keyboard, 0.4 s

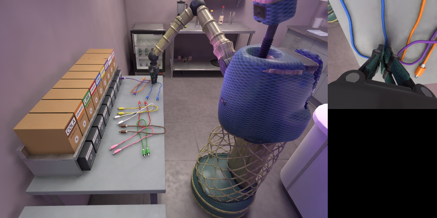R -81 765 1400, 0 100 0, -89 0 45, 5. Base. Camera 1637, 0 61 79, 100 -1 0

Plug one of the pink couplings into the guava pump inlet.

> z26
